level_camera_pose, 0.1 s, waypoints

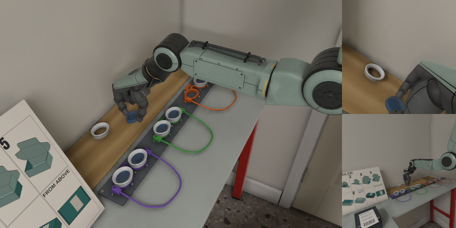R -112 638 727, 0 100 0, -83 0 55, 15, tips 19 31 149, 21 79 150, 8 53 83, -13 48 74. Base. Camera 1428, 0 66 75, 100 0 0
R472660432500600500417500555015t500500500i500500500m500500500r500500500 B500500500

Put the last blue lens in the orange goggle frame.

R485657445501600499417501555001t500507499i501493499m500500496r500500498
